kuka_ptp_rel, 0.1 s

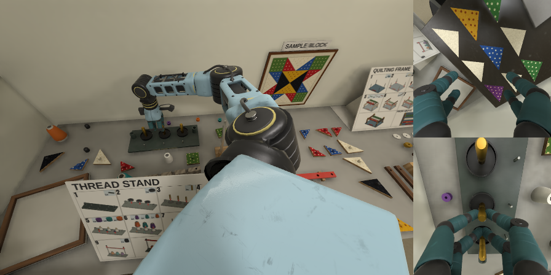R joints 60 60 -72 75 78 -78 -109, 509 -415 68, 0 1 -100, -55 84 1, 7, tips 18 -11 130, 19 12 131, -19 5 130, -19 -5 130. L joints 120 69 -107 109 -76 98 122, 434 315 313, 0 0 -100, 13 99 0, 80, tips 18 48 131, 19 -48 131, -19 -49 131, -19 48 131. Torso joints 742. Base. Head -64 52. Camera 87 -68 635, 27 -55 -79, -90 -44 0

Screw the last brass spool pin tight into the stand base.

R: PTP_REL {A1 -0.24, A2 0.17, A3 0.25, A4 0.22, A5 -0.42, A6 0.08, A7 4.14}
R: GRIP(0.0)
L: GRIP(81.0)
